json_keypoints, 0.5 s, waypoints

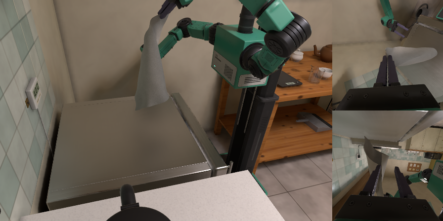R 426 -85 140, 3 99 -11, -100 3 0, 41. L 441 81 428, 27 -71 -65, -38 54 -75, 2. Camera 658 911 598, -23 -80 -55, -96 26 2
{"right": {"points": [422.2, -204.0, 152.3, 456.7, -85.8, 139.5, 395.8, -83.7, 139.7]}, "left": {"points": [408.8, 166.1, 505.8, 437.3, 87.1, 419.4, 445.7, 74.9, 436.2]}}

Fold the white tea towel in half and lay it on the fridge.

{"right": {"points": [422.0, -204.0, 152.4, 456.5, -85.8, 139.5, 395.6, -83.7, 139.8]}, "left": {"points": [408.7, 166.0, 506.0, 437.5, 86.5, 420.2, 445.2, 75.3, 435.7]}}
